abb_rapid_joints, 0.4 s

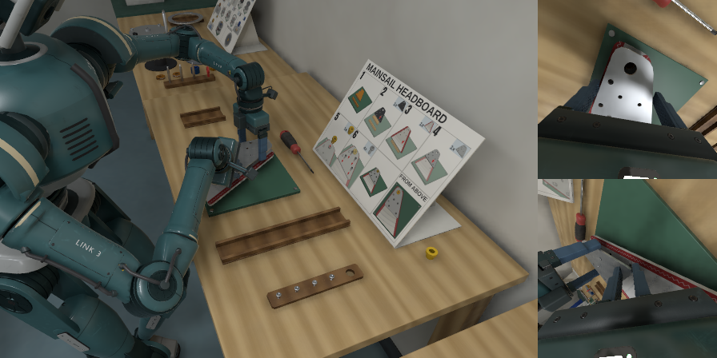R joints 47 7 -72 104 -137 66 98, 367 175 904, 18 66 -73, -17 -71 -68, 19. L joints 60 64 -67 116 -102 89 86, 399 279 903, 1 -4 -100, 61 -79 4, 93. Torso joints 404. Base. Camera 502 -637 1541, -5 77 -63, 100 6 0
T_ROB_R: MoveAbsJ [47.2,6.9,-71.6,104.3,-136.8,66.0,97.5], vmax, fine, tool0;
T_ROB_R: g_MoveTo 19.0;
T_ROB_L: MoveAbsJ [59.7,64.4,-67.3,115.8,-102.4,88.8,86.5], vmax, fine, tool0;
T_ROB_L: g_MoveTo 92.9;
Set_torso [404.5];
Set_base [0.0,0.0,0.0];

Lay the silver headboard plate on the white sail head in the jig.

T_ROB_R: MoveAbsJ [48.1,5.9,-72.4,103.9,-137.5,68.2,98.2], vmax, fine, tool0;
T_ROB_R: g_MoveTo 18.1;
T_ROB_L: MoveAbsJ [58.3,65.8,-66.7,115.9,-101.4,85.7,85.1], vmax, fine, tool0;
T_ROB_L: g_MoveTo 84.0;
Set_base [0.0,0.1,0.0];
